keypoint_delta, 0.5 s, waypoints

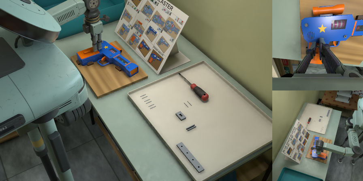R -216 926 1227, -1 100 0, 61 0 -79, 8. Base. Camera 1004, -2 71 71, 100 3 0

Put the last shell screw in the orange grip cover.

R501500494528500497476500503 B500500500
